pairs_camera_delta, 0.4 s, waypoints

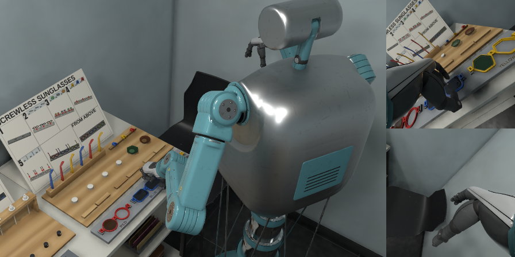R 250 -268 1808, -6 76 65, -45 -60 66, 96, tips 15 -12 123, 21 106 124, 4 106 125. L -143 201 1656, -4 71 70, 83 41 -37, 24, tips 16 -20 107, 16 -74 108, 6 -44 74. Base. Camera 1264, 7 -76 -65

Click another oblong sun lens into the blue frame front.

R: position x=+0 y=+0 z=+0 | L: position x=+12 y=+11 z=-1 grip=+1 thumb thumb_x=+0 thumb_y=+0 thumb_z=+0 index index_x=+0 index_y=+0 index_z=+0 middle middle_x=+0 middle_y=+0 middle_z=+0 | base forward=+0 left=+0 turn_left=+0.0
